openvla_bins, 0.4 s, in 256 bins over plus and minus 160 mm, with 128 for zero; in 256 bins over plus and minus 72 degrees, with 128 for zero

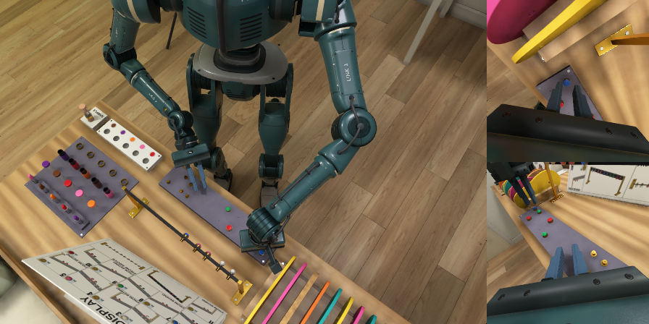R -133 73 1110, 28 96 2, -95 28 -13, 17. L 49 243 1005, 2 49 87, -99 11 -4, 21. Base. Camera 1037, -3 -48 -88

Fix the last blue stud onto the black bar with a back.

102 137 125 128 128 128 40 131 134 139 128 128 128 48 128 128 128
